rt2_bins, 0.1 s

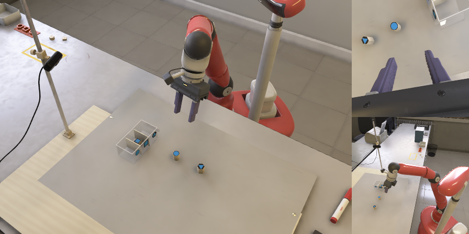R 328 422 138, 20 21 -96, 57 -82 -6, 50. Camera 499 1145 897, -14 -68 -72, -98 20 0

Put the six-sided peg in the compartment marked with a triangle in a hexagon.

0 125 143 127 128 127 133 140
